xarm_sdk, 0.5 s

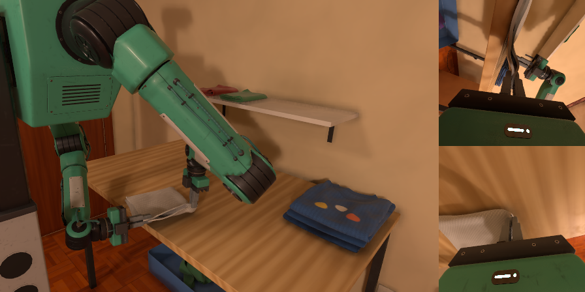R 413 -106 49, -4 6 -100, -23 -97 -5, 4. L 247 -66 39, 97 -22 -6, 11 22 97, 5. Base. Camera -214 -808 584, 69 65 -32, 69 -72 4
right.set_servo_cartesian([413.2, -106.5, 48.8, -177.1, 3.2, -12.9])
right.set_gripper_position(29)
left.set_servo_cartesian([247.1, -65.6, 38.7, 93.4, 13.7, 77.8])
left.set_gripper_position(39)
base.move(0.0, 0.0, 0.0)

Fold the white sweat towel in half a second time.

right.set_servo_cartesian([413.3, -104.5, 53.3, -177.4, 3.8, -12.9])
right.set_gripper_position(14)
left.set_servo_cartesian([247.8, -63.5, 41.9, 93.4, 16.2, 77.8])
left.set_gripper_position(19)
base.move(-0.1, 0.0, 0.0)
